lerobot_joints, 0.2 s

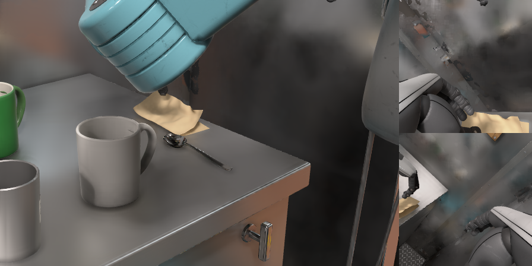R joints 20 -5 -27 130 -14 -115 18, 398 -97 216, 0 0 -100, 100 0 0, 96, tips 15 -12 123, 21 106 124, 4 106 125. L joints 39 34 -51 84 75 -43 -23, 503 108 76, 2 -27 -96, -64 73 -22, 20, tips 15 -28 124, 21 -62 125, 4 -64 125. Torso joints 465. Camera -209 740 400, 65 -65 -40, -70 -71 2
{"right_j1.pos": 20.0, "right_j2.pos": -5.0, "right_j3.pos": -26.8, "right_j4.pos": 130.4, "right_j5.pos": -14.1, "right_j6.pos": -114.7, "right_j7.pos": 18.3, "right_grip.pos": 100, "right_thumb_x.pos": 15.0, "right_thumb_y.pos": -12.0, "right_thumb_z.pos": 123.1, "right_index_x.pos": 21.2, "right_index_y.pos": 105.6, "right_index_z.pos": 124.3, "right_middle_x.pos": 4.0, "right_middle_y.pos": 106.3, "right_middle_z.pos": 125.3, "left_j1.pos": 39.3, "left_j2.pos": 34.2, "left_j3.pos": -51.2, "left_j4.pos": 84.1, "left_j5.pos": 75.0, "left_j6.pos": -42.9, "left_j7.pos": -22.8, "left_grip.pos": 21, "left_thumb_x.pos": 15.5, "left_thumb_y.pos": -27.8, "left_thumb_z.pos": 123.9, "left_index_x.pos": 20.9, "left_index_y.pos": -61.7, "left_index_z.pos": 124.9, "left_middle_x.pos": 4.0, "left_middle_y.pos": -63.8, "left_middle_z.pos": 125.0, "t1.pos": 464.5}

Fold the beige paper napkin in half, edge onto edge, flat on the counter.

{"right_j1.pos": 20.0, "right_j2.pos": -5.0, "right_j3.pos": -26.7, "right_j4.pos": 130.4, "right_j5.pos": -14.0, "right_j6.pos": -114.7, "right_j7.pos": 18.3, "right_grip.pos": 100, "right_thumb_x.pos": 15.0, "right_thumb_y.pos": -12.0, "right_thumb_z.pos": 123.1, "right_index_x.pos": 21.2, "right_index_y.pos": 105.6, "right_index_z.pos": 124.3, "right_middle_x.pos": 4.0, "right_middle_y.pos": 106.3, "right_middle_z.pos": 125.3, "left_j1.pos": 41.1, "left_j2.pos": 31.8, "left_j3.pos": -50.7, "left_j4.pos": 77.8, "left_j5.pos": 86.2, "left_j6.pos": -47.0, "left_j7.pos": -41.7, "left_grip.pos": 15, "left_thumb_x.pos": 15.4, "left_thumb_y.pos": -34.0, "left_thumb_z.pos": 122.6, "left_index_x.pos": 20.9, "left_index_y.pos": -60.8, "left_index_z.pos": 124.0, "left_middle_x.pos": 4.0, "left_middle_y.pos": -62.0, "left_middle_z.pos": 124.1, "t1.pos": 464.5}
